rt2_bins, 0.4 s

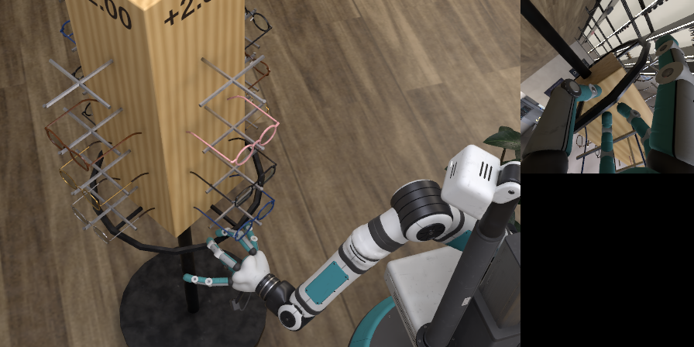R 293 604 762, 85 53 6, -6 -3 100, 36, tips 0 -28 146, 99 -32 140, 14 21 146, -15 20 146, -99 -32 139. Camera -625 792 2346, 56 -18 -81, -28 -96 2

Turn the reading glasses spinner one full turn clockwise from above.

0 163 63 128 127 128 173 177 128 129 128 134 126 123 129 129 128 127 129 128 122 126 123
